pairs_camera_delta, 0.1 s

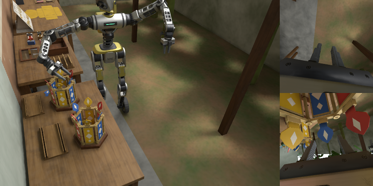R -540 -122 1612, 77 60 21, 27 -61 75, 64. L 224 -351 1861, -5 78 63, 91 -22 35, 30. Base. Camera 1233, 5 -77 -63

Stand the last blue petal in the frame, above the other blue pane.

R: position x=-7 y=-28 z=-16 rotation rx=-0.2 ry=-3.2 rz=-0.9 | L: position x=+0 y=+0 z=+0
